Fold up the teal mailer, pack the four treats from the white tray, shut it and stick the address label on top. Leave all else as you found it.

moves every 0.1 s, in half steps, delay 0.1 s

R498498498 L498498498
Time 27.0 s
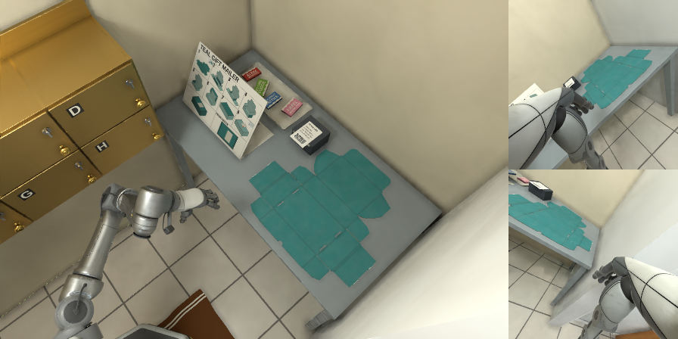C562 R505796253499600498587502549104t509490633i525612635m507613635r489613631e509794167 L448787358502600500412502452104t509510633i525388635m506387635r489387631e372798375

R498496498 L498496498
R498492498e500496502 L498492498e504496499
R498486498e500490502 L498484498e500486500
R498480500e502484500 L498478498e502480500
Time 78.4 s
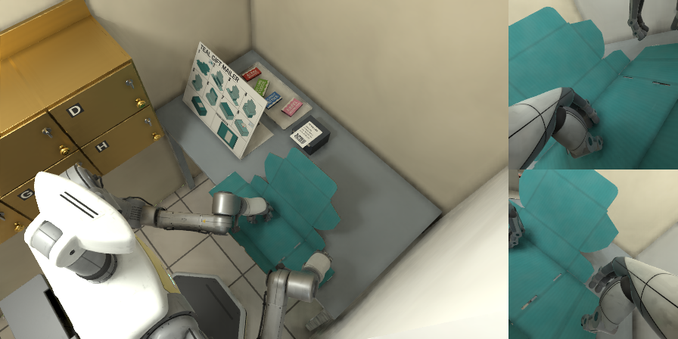C562 R535813321499600506567497574049t513518634i525583636m507584636r489584631e490788217 L499833369509599494406506466024t516468634i525428636m506427636r489428631e386794361

R408474477520490489500 L495530503500500500500t498509502
R405488489517488490500 Lt498510502m501486504
R402498497517486490500 Lm501488504
R399504500519484493500 Lt498511502
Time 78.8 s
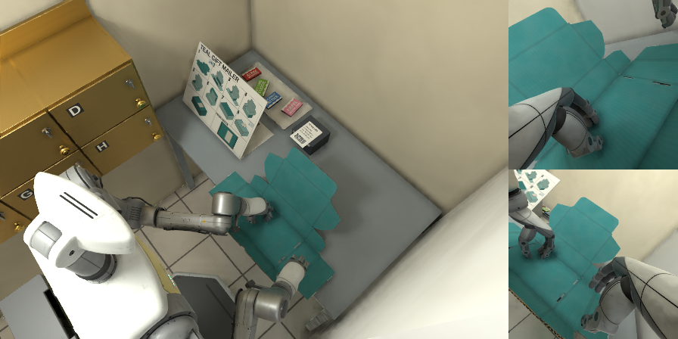C562 R515809317506598520560480578049t513518634i525583636m507584636r489584631e470787205 L499833369509599495406507466025t516468634i525428636m507425636r489428631e386794361

R399508502519484493500 Lm501489504
R408518512519486491500 Lt498512502m501490503
R418532523517488490500 Lm501491503
R447550535513494492500
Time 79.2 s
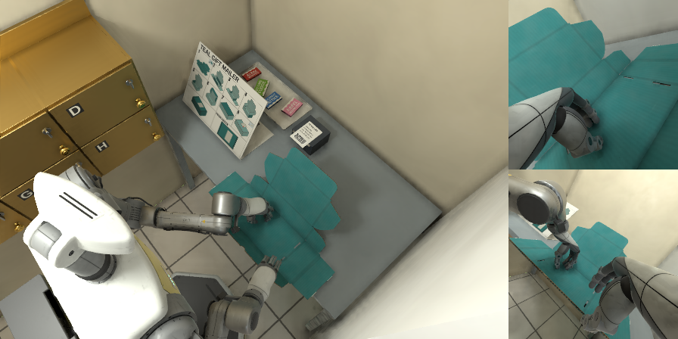C562 R494813319511593534549465580049t513518634i525583636m507584636r489584631e448783199 L499833369509599495406507466025t516468634i525428636m507425636r489428631e386794361

R480564546509500493500 Lt498513502m501492503
R503558551507504493500 Lm501493503
R513542550505504495500
R520506543503506496500 L495530503t498513502m500494503
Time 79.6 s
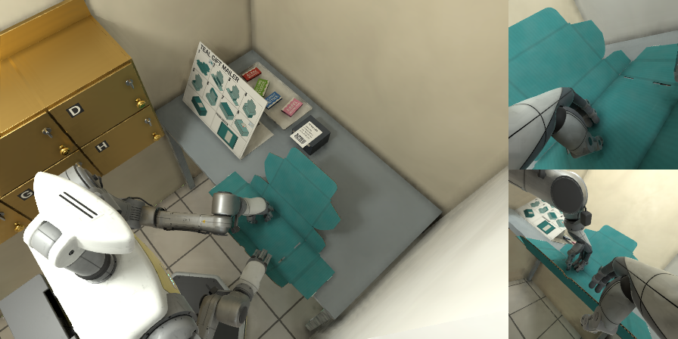C562 R493825329517591539548458577049t513518634i525583636m507584636r489584631e438786211 L499833369509599494406507466025t515468634i525428636m507426636r489428631e386794361

R528466534500506498500
R536454533498506500500e540520530 Lt498513502m500494503
R545462540498504500500e569522528 Lm501495502
R552478546500504500500e591522527
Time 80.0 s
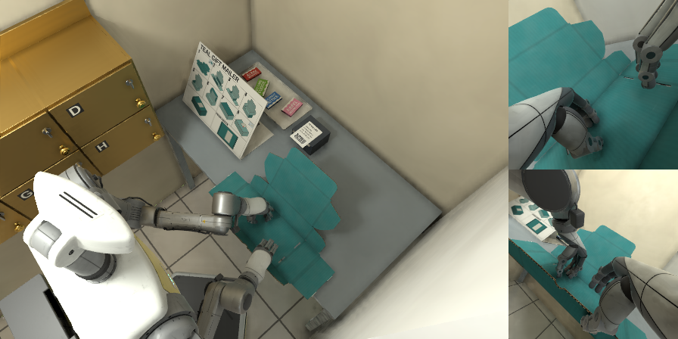C562 R501817337519591538551458575052t513515634i525583636m507584636r489584631e446791218 L499833369510599494406507466025t515469634i525428636m506426636r489428631e386794361

R554494546t501504500e589520528 Lt498513502
R551510543e568516534 Lm500496502
R545520540t501506500
R530518528t501508500 Lt498514502m500497502
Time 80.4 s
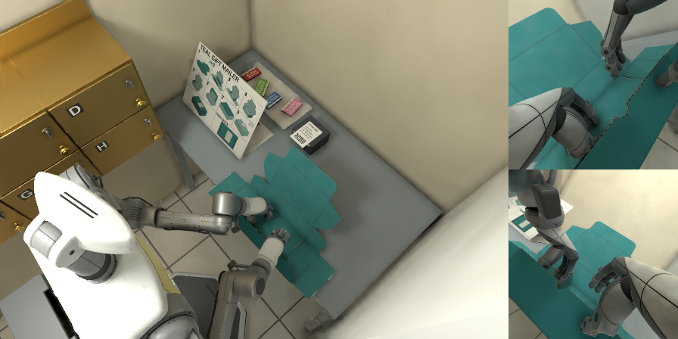C562 R511817346519591537552459574056t512511634i525583636m507584636r489584631e461794225 L499833370509599495406507466025t516468634i525428636m506426636r489428631e387794362

Rt502511500 L492532497
R509516507t502514500 Lm501498502
Rt502515500 L490534497t497516501m501498501
Rt503517500
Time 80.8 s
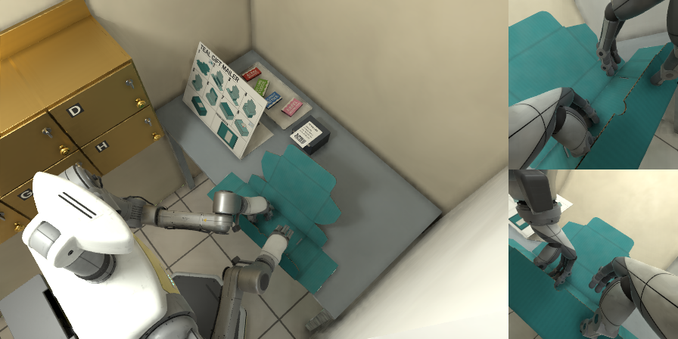C562 R511817347518591536553460575057t512510634i525583636m507584636r489584631e463794226 L499833370509599494406506466024t516468634i525428636m506427636r489428631e387794362

Rt503518500 Lm501499501
Rt503519500 L490534497
Rt503519499 Lt497516502m501499501
Rt503520499 Lt497516502m501499501
Rt504521499 Lm501500501
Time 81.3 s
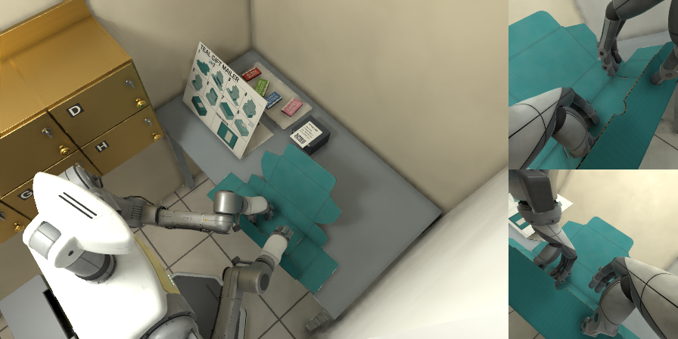C562 R512818347518592536553460575055t512512634i525583636m507584636r489584631e463794226 L499833370508600494406506466024t516468634i525428636m507427635r489428631e387794362

Rt504522499 L491536495t497517502
Rt504522498 Lm500500501
Rt504521498 L489536494m500500501
Lt497518502
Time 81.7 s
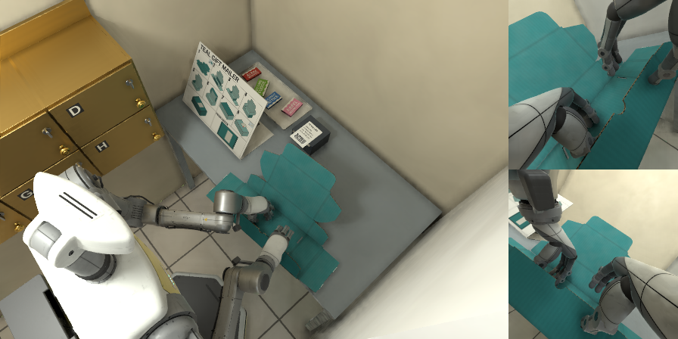C562 R512818347518592536553460575052t513516634i525583636m507584636r489584631e463794226 L500833370508600494406506467024t516468634i525428636m507428635r489428631e388794363

Rt504521497 Lm500500501
Rt504521497
Rt504521497
hold
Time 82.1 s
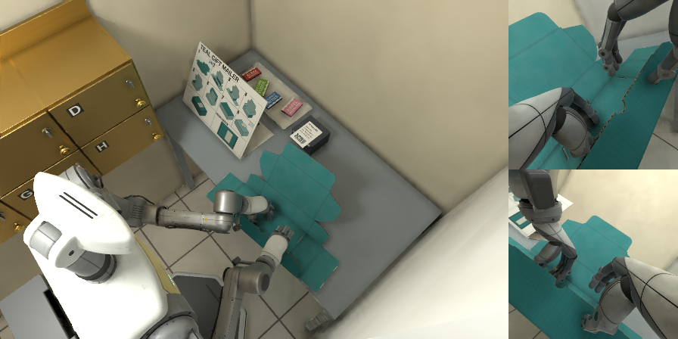C562 R512818347518592536553460575050t513517634i525583636m507584636r489584631e463794226 L500833370508600494406505467024t516468634i525428636m507428635r489428631e388794363

Lt497519502m500500501
hold
Lm500501501
R503510508t504521497
R479500489
R449488463 Lt497520502
R433494440504502499500t502511498
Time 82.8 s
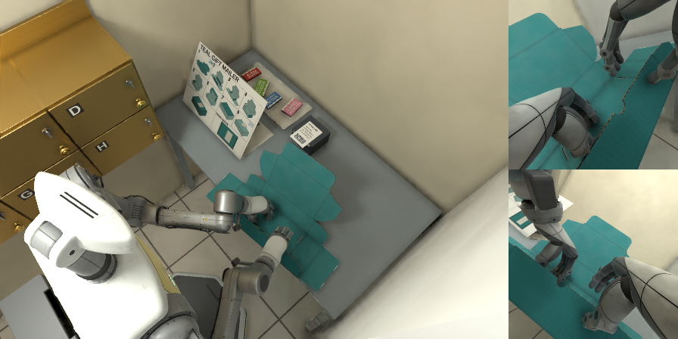C562 R509817344519591536552459575036t515531633i525583636m507584636r489584631e457793222 L500833370508599494406506467024t515469634i525428636m507429636r489428631e387794362

R435512431502504500500t500501499 L487534494
R464520420493508509500t499496501 Lt497520501
R502516411485514518500t498487502 L489534494m500501500
R515510435488510514500t497485502e514482457
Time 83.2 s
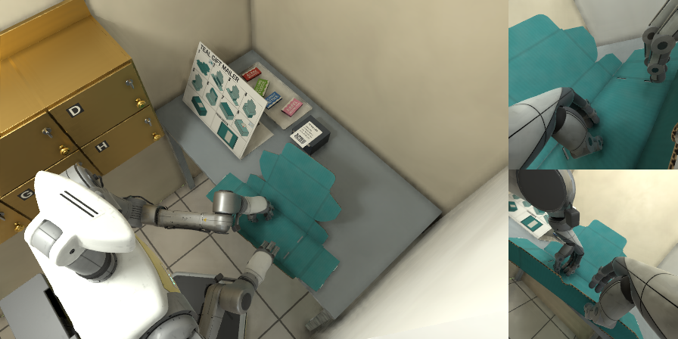C562 R499819328517593533558464573034t516533632i525583636m507584636r489584631e445787209 L499833370510599495406507467024t516468633i525428636m507428636r489428631e386794362

Rt498487501e513492482
R501500496498502502500 Lt497520503
hold
R498500500 Lt497519503
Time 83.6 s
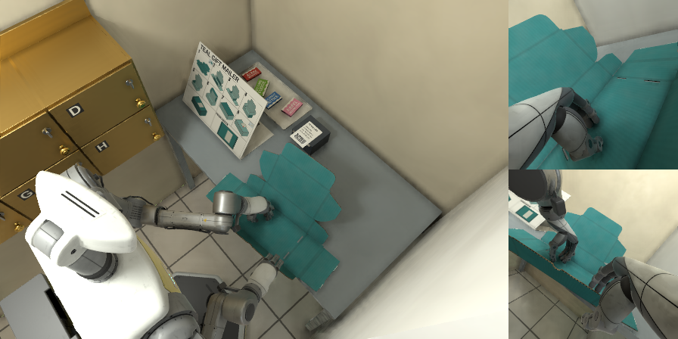C562 R501820323513595529562469572049t513518634i525583636m507584636r489584631e447786207 L500833370510599495406507467025t515469632i525428636m507428635r489428631e386794362

hold
hold
Lt497519504
R500502498 Lm499502501
hold
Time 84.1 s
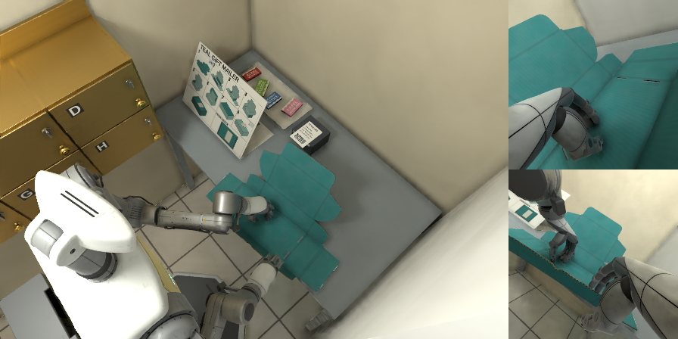C562 R501820322513595529562469572049t513518634i525583636m507584636r489584631e446786207 L499833370509599495406507467024t516468633i525428636m507428636r489428631e386794362

hold
R502500500
Lt496521502m500502499
R514488504495500503500 L491534495
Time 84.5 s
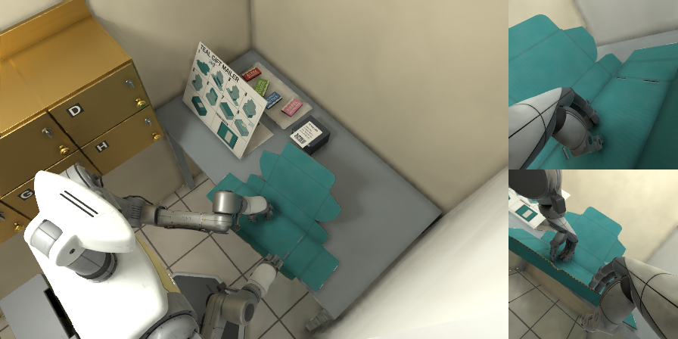C562 R501820322513595529562469572049t513518634i525583636m507584636r489584631e447786207 L499833370509599495406507467022t516467634i525428636m506429636r489428631e386794362

R545460510485502508500 Lt496522502
R574444516476502513500 L493532495m501499500
R588448522474502515500 Lt496524502
R594464523478502513500 Lt496524502
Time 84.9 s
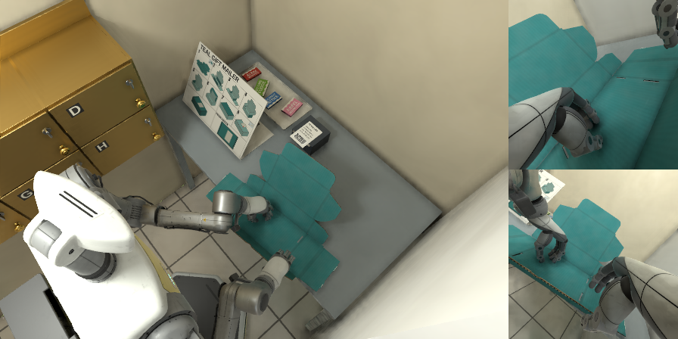C562 R515811325506599515565485575049t513518634i525583636m507584636r489584631e470791216 L499833370509599494406506467022t516467634i525428636m507430635r489428631e387794362

R597486525482504512500 Lt496524502m500499500
R601500526484506510500
R601508526487506508500
R601514526489506507500e586482548
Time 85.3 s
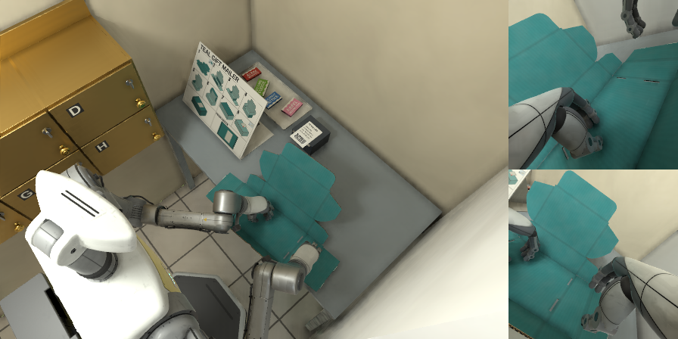C562 R536811330497600503568500573049t513518634i525583636m507584636r489584631e493790229 L499833370509599494406506467023t516468633i525428636m507429635r489428631e387794362

R599518526489506507500 Lt496524502
R589532528489506509500
R566556533491508507500 Lm500499500
R540574530493508505500
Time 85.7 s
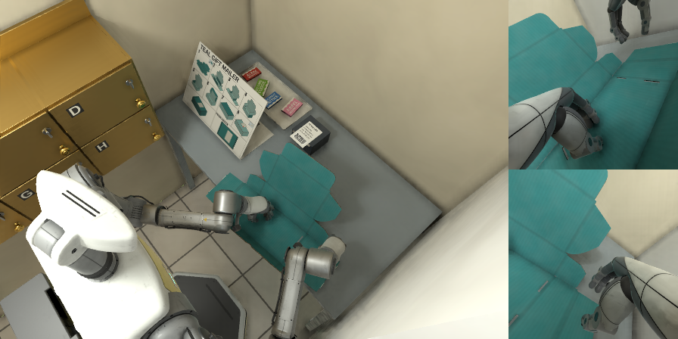C562 R556819336490599494571511569049t513518634i525583636m507584636r489584631e507786241 L500833370509599494406506467024t515469633i525428636m507429635r489428631e387794362

R514574514
R497558495
R484530484
R477510477
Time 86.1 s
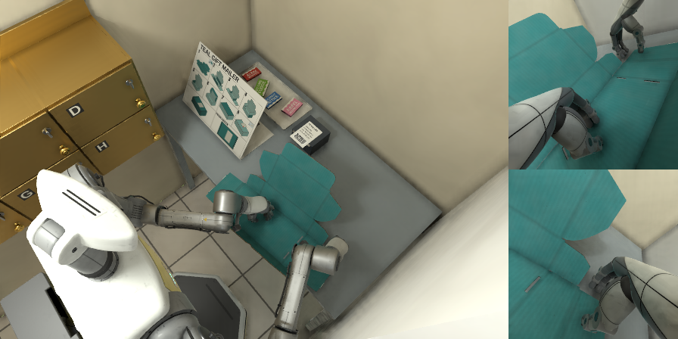C562 R557831337489599493572513568049t513518634i525583636m507584636r489584631e504788242 L500833370509599494406506467024t516468633i525428636m507428635r489428631e386794362

R478502473
R478502469
R476502466m499497499
R477504464
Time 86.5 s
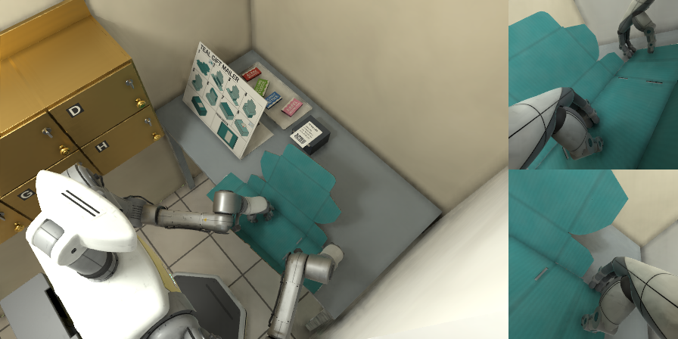C562 R552831330490599494572512568051t513518634i525583636m507588636r489584631e500789235 L499833370509599494406506467026t515471633i525428636m507428635r489428631e387794362

R478504467498500502500m499494498
R483496474i500501500
R495482489m500493499 Lt497518502
R503470505 Lt497516502
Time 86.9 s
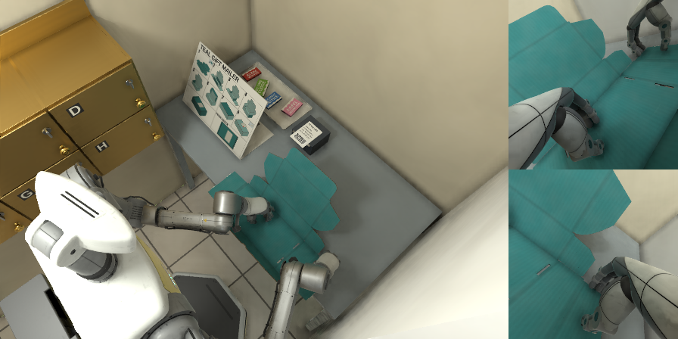C562 R549830325489599493572512568049t513518634i525584635m506583635r489584631e497789230 L499833369508599494406505467030t515474634i525428636m507428635r489428631e387794362

R506464513m500499500 Lt497514503
R506468513m500502500 Lt498513503
R503484506m500503501 Lt498512502
Lt498511501
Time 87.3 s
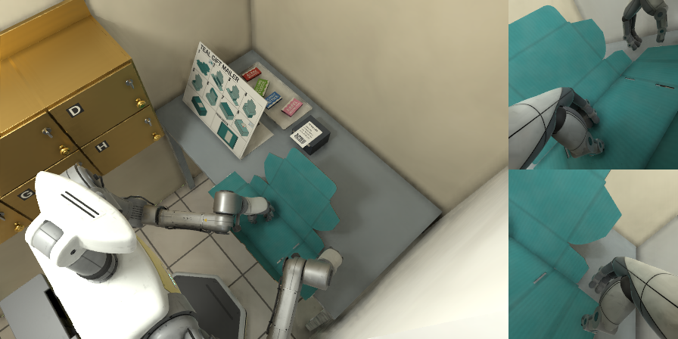C562 R550824326489599493572513568050t513518634i525584635m506583635r489584631e500788232 L500832369508599494406505467029t514474636i525428636m507428635r489428631e387794362

L490532501
Lt498510501
Lt498510501
Lt499509500
Lt499508500
R498498502 Lt499507500
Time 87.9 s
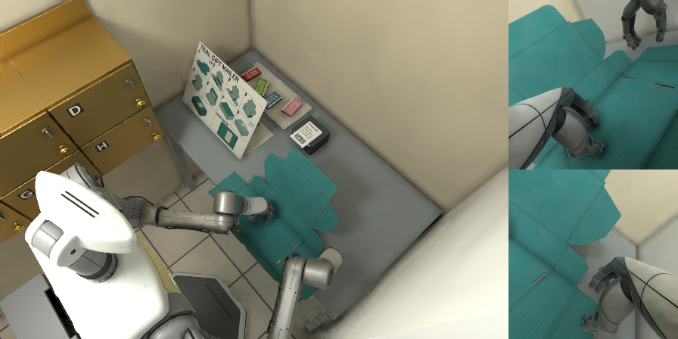C562 R550824327489599493572513568050t513518634i525584635m506584636r489584631e500788232 L499832369508600494406505467029t515473634i525428636m507428635r489428631e387794362

hold
R498498502 Lt499506501
L492528503t499505502
hold
R500498502t500499500i500501500m500501500r500501500 Lt499504502
R503490506512504502500t499496500i500504500m500505500r500505500 L494530503t499504501
R509482509524510501500t499492500i500508500m500508500r500508500 Lt499503501
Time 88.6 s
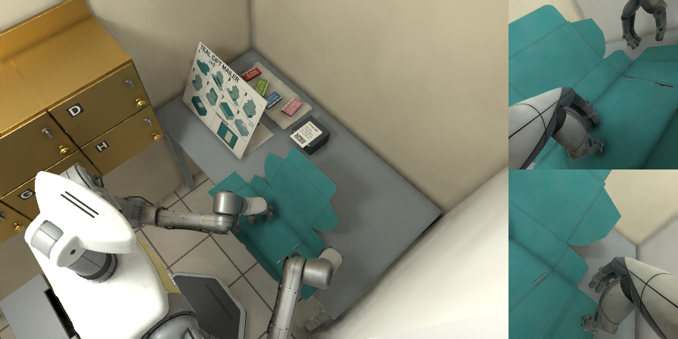C562 R550823327489599494573512568051t513517634i525585635m506585636r489585631e500788232 L499833369508599493406505466028t515472634i525428636m507428635r489428631e387794362

R509478507530514502500t498490500i500510500m500510500r500510500 L494532503500500500500
R509476509532514502500t498489500i500511500m500510500r500510500 Lt500502501
R509478511532512502500t499491500i500509500m500509500r500509500 L494532503500498500500
R506480513534512501500i500505500 Lt500501501
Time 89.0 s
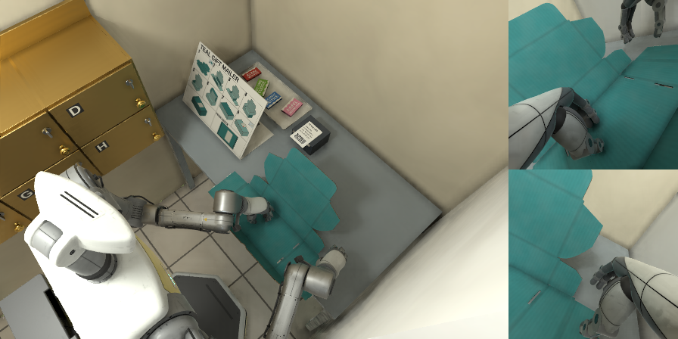C562 R553817330487598518579499562076t511505634i525598636m506597636r489597631e493790230 L499833369507599492406504466028t515472634i525428636m507428635r489428631e388794362

R500488518534510501500 L494532503502500500500m500501501
R494496525532508500500 Lt500500501
R481512536532508500500
R467526546530506502500 Lt500499501
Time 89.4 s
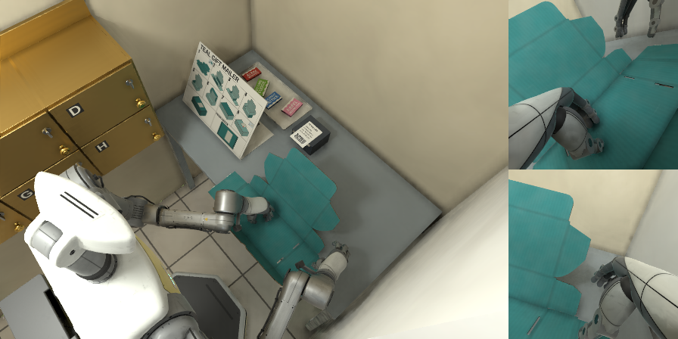C562 R553814335489590543583485554083t511501634i525601636m506601636r489601631e482793230 L499833369506600493406503466028t515472634i525428636m507429635r489428631e388794362

R459536551528502502500e447512521 Lm499500501
R456540555526502502500e462508511 Lt500498501
R451538548524502501500e469504502 Lt500498500
R446532541522502501500e459504504 L494532503
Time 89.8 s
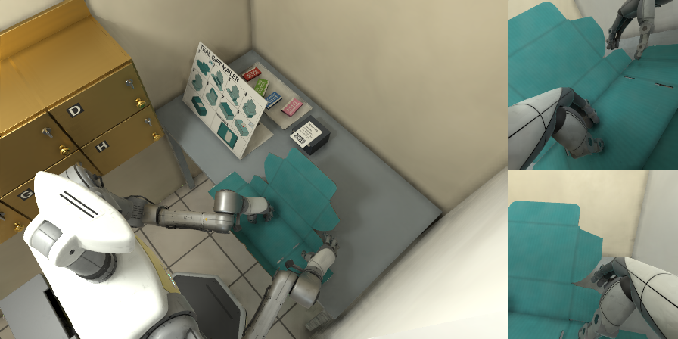C562 R544820346489579560584476548083t511501634i525601636m506601636r489601631e473795233 L499833369506600492406503466027t515471635i525428636m506429635r489428631e388794362

R452526528516502500500e454504510 Lt500498500
R463522517513502496500e460504509
R471520506507500495500i503497500e470502500 Lt500497500m501500501
R474520498503498496500i503493501
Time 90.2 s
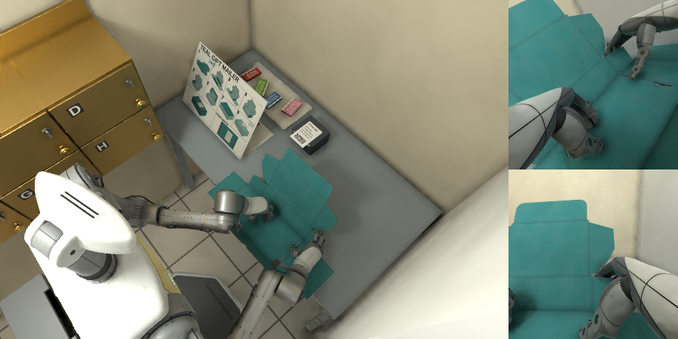C562 R536824350491571570585469542086t511502634i523607634m506601636r489602631e464796234 L499833369506600493406503466027t515471635i525428636m506429635r489428631e388794362

R477522493501496496500i503490502
R475524491t499495499i503489502r500498501 Lt501497500
R480524495496498499500t499491499i502487502r500497501
Rt498488499i501486503r499496501
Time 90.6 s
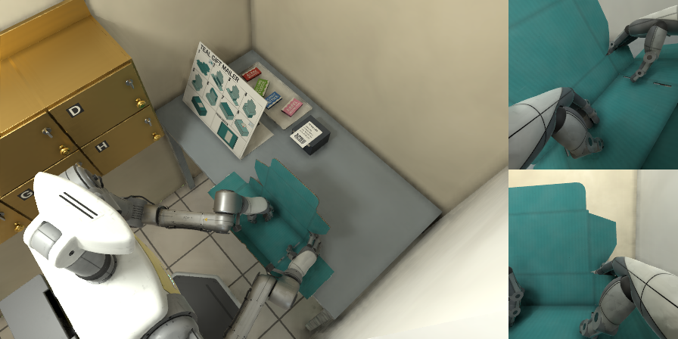C562 R533825347494569572584465541078t512510634i526607634m506601636r489604631e461795232 L499833369506600493406503466026t515471635i525428636m506429635r489428631e388794362

R491522507t498486499i500485503r499496501 Lt501497500
R491522507t497484499i500484503r499496501
Rt497483498i500483502
Rt497481497i499483502 Lt501496500
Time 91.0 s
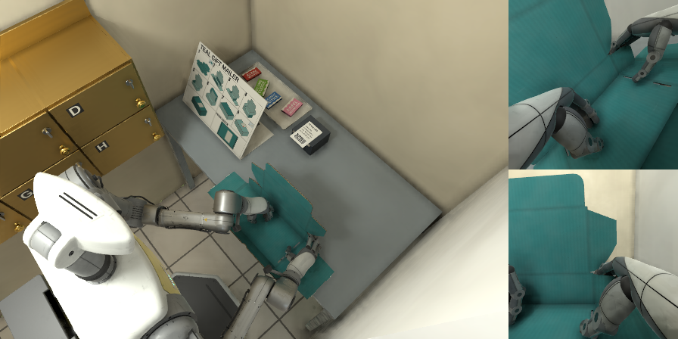C562 R532825347494569572584464540077t512509635i526605635m506601636r489601632e460795232 L499833369506600493406503466026t515471634i525428636m506428635r489428631e388794362

Rt497479497r500500499
Rt497477497r500502499
Rt496476497i500493501r500503500 Lt501496499
R491526507t496473495i500496501m500502499r500503500
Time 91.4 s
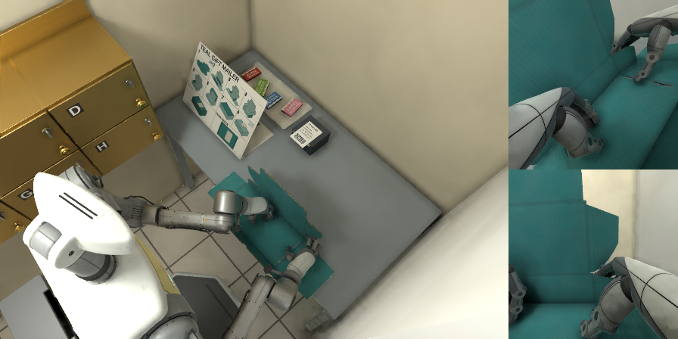C562 R532825347493569572584465542072t512510634i525596636m506601636r488600631e461795231 L499833369506600493406503466026t515470635i525428636m506428635r489428631e388794362

R491528507t496471495i500498501m500502500
Rt496470494i500499501m500501500 Lm501501502
R491530507t495472494i500497500m500498500r500499500
Rt496489498i500493500m500494500r500496500 Lt501495500
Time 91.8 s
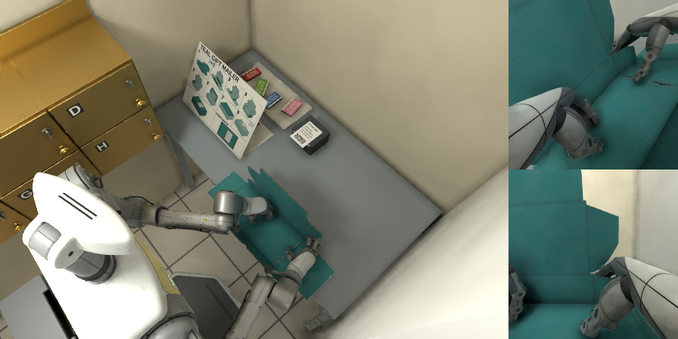C562 R532825347492570571584466542074t512510636i525598636m506603635r488603631e462795231 L499833369507600493406504466026t515471634i525428636m507429635r489428631e387794362

Rt497501499i499487500m500492500r500494500
R493528507t497510500i499483500m500491500 L496532501498500502500
Rt497504500i499487500m500495500
Rt496493500i500494501m500501500
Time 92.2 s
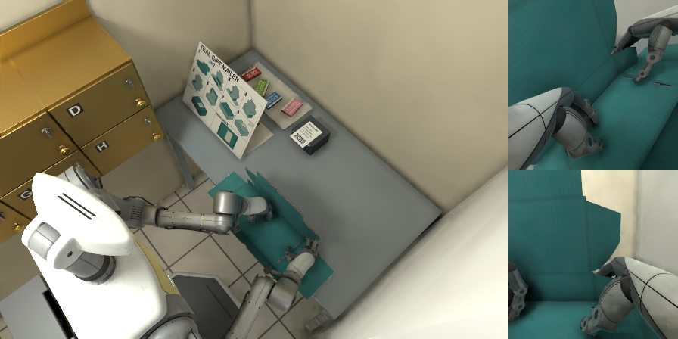C562 R531826347492570571584467543060t513517635i524593636m506593635r488597631e462795231 L499833369507600493406504466026t515470634i525428636m507429635r489428631e387794362

Rt495483499i500499501m500505500
Rt495478498i501501500m500506500
Rt495475498i501502500 Lt501494499m500500501
Rt495475498m500503500
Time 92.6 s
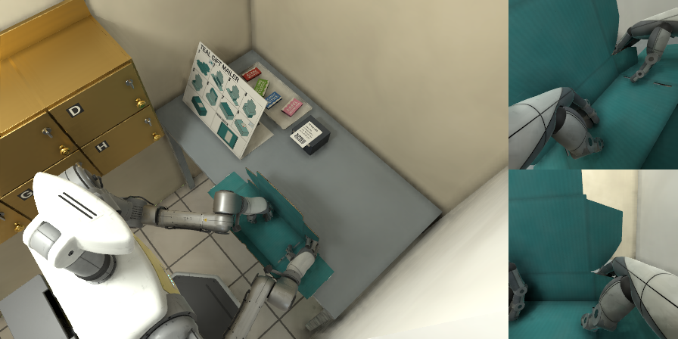C562 R532826347492570571584467542062t513518635i524595636m506598635r488597631e462795231 L499833369507600493406504466026t515471634i525428636m507429635r489428631e387794362

Rt496477498i501503500m500503500r500502500
Rt496478499i501506500m500504500r500506500
Rt497480499i501507500m500505500r500508500
Rt496478499
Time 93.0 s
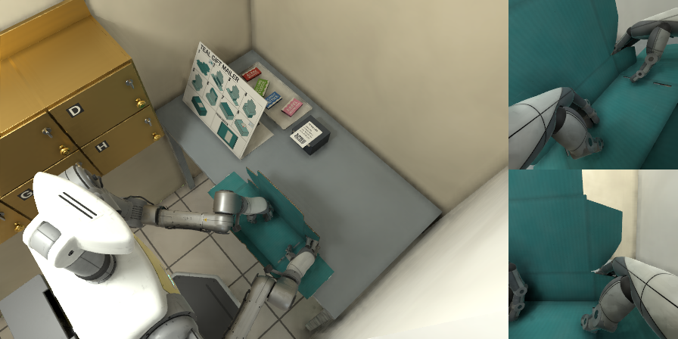C562 R532826347492570571584467543067t513518635i524602636m506602635r488601631e462795231 L499833369507600493406504466026t515471634i525428636m507429635r489428631e387794362

Rt496473497i501503499
Rt495469496
Rt495465495 Lm499500502
Rt494462494 Lt501493500
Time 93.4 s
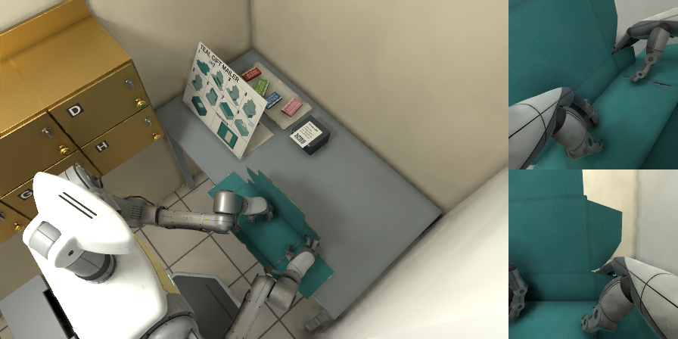C562 R532826347492570571584467543072t513517634i524605635m506605635r488605631e462795231 L499833369507600493406504466026t515471634i525428636m507429635r489428631e388794362

Rt494460493
Rt494457491i502501500
Rt494462492i501497500m500499500r500499500 Lt501493499m500499501
Rt495484498i501490501m500495500r500495500
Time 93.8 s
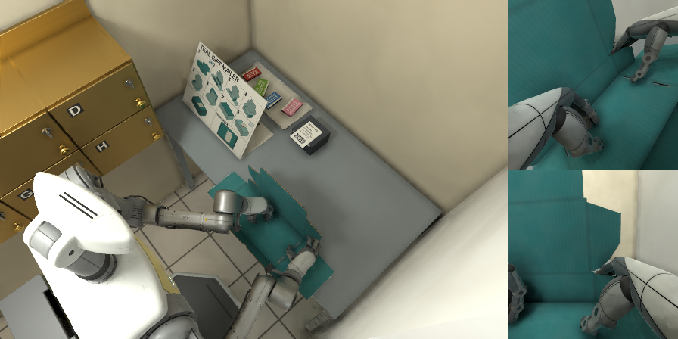C562 R532825347491570571584467543073t513515636i524604635m506605635r488605631e463795231 L499832369506600493406504467026t515471635i525428636m506429636r489428631e388794362

Rt496493498i501488501m500493500r500494500
Rt496495499i500489501m500494500 Lt501493498m500499501
Rt496504500i500486501m500494500
Rt495492500i500494501m500499500
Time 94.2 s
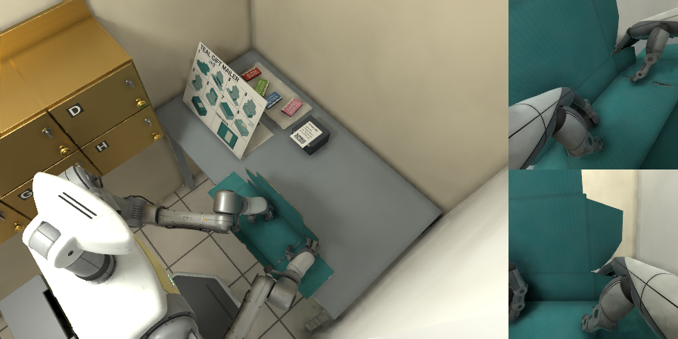C562 R531826347492570571584467543061t513519634i524595636m506597635r488599631e462795231 L499833369506600493406504467025t515470634i525428636m507428635r489428631e388794362

Rt498502500i500481498m500485499r500498500
Rt498497499i500484498m500487499r500494500
Rt500500501i500506500m500513500r500507500
Rt500499500i499507500m500514501
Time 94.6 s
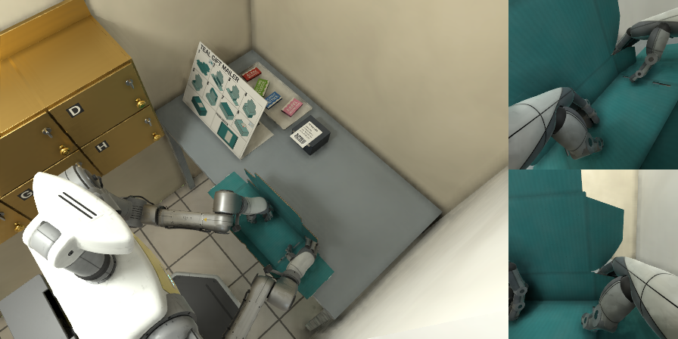C562 R532826347492570571584467543053t514520634i524589635m506588635r488596631e462795231 L499833369506600493406504467026t515470634i525428636m507428635r489428631e387794362

Ri498507500m500514500
Ri498502500m500509499r500503500
Ri498497502m500505500r501502500
Ri500494502m500501500r501503500 Lt501493500m499500502
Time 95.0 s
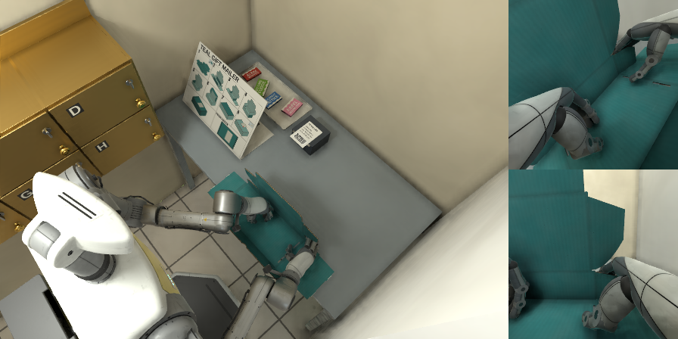C562 R531827347492570571584466543065t514523634i522601635m506607635r488606631e461795231 L499833369507600493406504467026t515470634i525428636m507428635r489428631e387794362

Ri501494502r501502500
hold
hold
Ri501504500r499498500 Lm500500502
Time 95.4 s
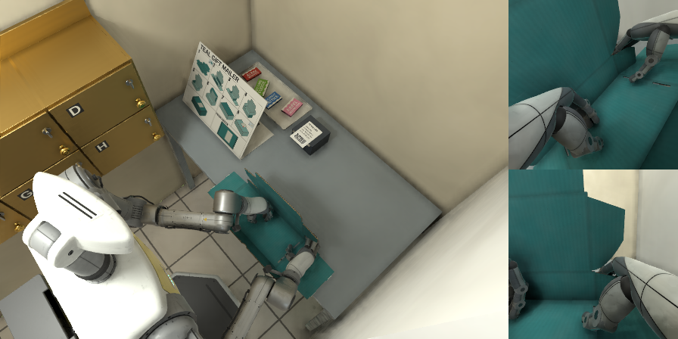C562 R531826347492570571584466543066t514521634i523601636m506606636r489608631e461795231 L499833369506600493406504467025t515470635i525428636m506429635r489428631e388794362

Ri502505500
Ri502504500
hold
Ri500495501 Lt501493498
R503520506i500492502
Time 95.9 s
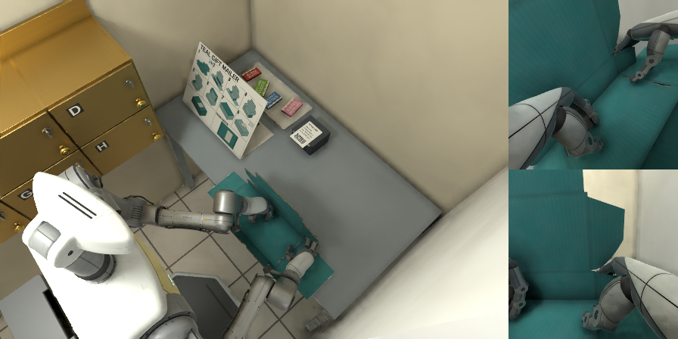C562 R531827347492570571584466542069t514522634i525609635m506606636r488607631e461795231 L499833369507600493406504467025t515470635i525428636m506429636r489428631e388794362

R507524509
R509524511 Lm500499501
R509526511i498497500
Ri497499500
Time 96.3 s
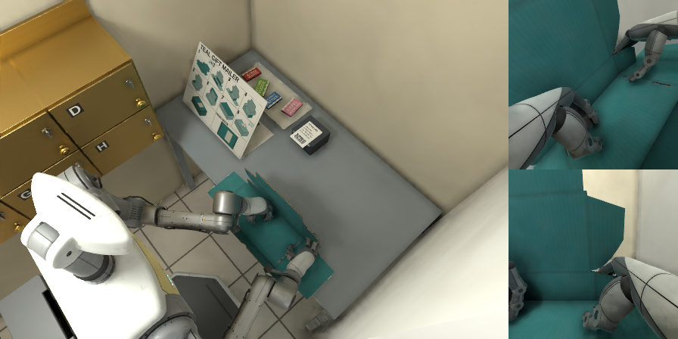C562 R532827348492570571584466542066t514523633i525604636m506606636r488607631e463795232 L499833369507600494406505467025t515469634i525428636m507428635r489428631e387794362

R505526509i496501499 Lt501494499
Ri497500499
Ri499499499r501500500 Lm500501502
Ri502498500 Lt501495499
Ri504498502
